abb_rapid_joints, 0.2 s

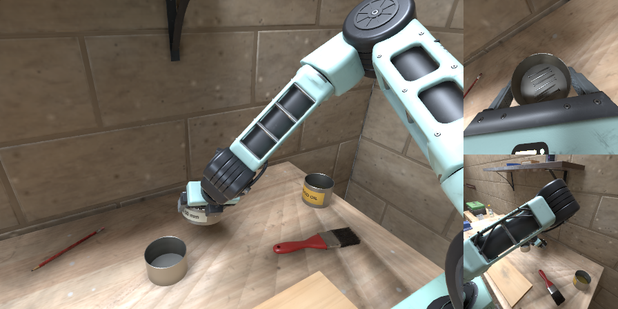R joints 28 61 55 124 49 -54 131, 745 -7 84, 63 0 -78, -18 -97 -15, 98. Torso joints 780. Camera 218 198 530, 78 -42 -47, -47 -88 1
MoveAbsJ [27.6,60.7,54.9,124.5,48.9,-53.9,131.2], vmax, fine, tool0;
g_MoveTo 98.1;
Set_torso [779.6];

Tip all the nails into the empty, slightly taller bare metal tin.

MoveAbsJ [26.2,59.6,59.9,125.4,57.9,-51.7,133.3], vmax, fine, tool0;
g_MoveTo 88.1;
